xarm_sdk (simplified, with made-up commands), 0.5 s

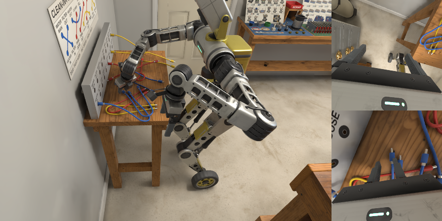R 513 -69 827, 24 -34 -91, -81 -59 0, 34. L 337 380 1012, 20 0 -98, 0 -100 0, 110. Base. Camera 442 920 1590, -14 -71 -69, -99 15 4
right.set_servo_cartesian([513.4, -68.9, 826.6, 179.8, -24.4, -53.8])
right.set_gripper_position(260)
left.set_servo_cartesian([337.4, 379.6, 1011.6, -179.9, -11.3, -0.1])
left.set_gripper_position(850)
base.move(0.0, 0.0, 0.0)

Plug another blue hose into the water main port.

right.set_servo_cartesian([499.6, -79.2, 826.0, 179.8, -24.4, -53.8])
left.set_servo_cartesian([337.3, 379.5, 1011.4, -179.9, -11.3, 0.0])
